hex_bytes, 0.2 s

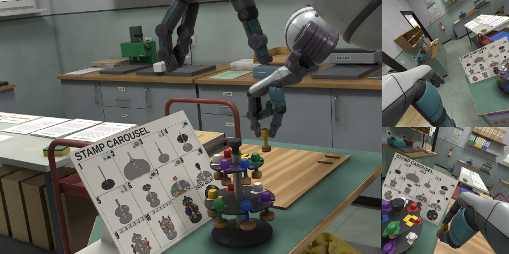R 157 363 1315, -11 98 -15, -80 0 61, 6, tips 22 39 153, 24 76 155, 9 56 79. L 32 101 816, 0 100 0, 93 -1 -37, 119, tips 21 14 152, 30 -130 154, 6 -130 154. Base. Camera 590, -2 25 97, 100 10 0

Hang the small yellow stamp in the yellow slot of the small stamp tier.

9A37BF8A48017FE809FFF800800800800800800800800800800800800800800800000800800800800800800800800800800800800
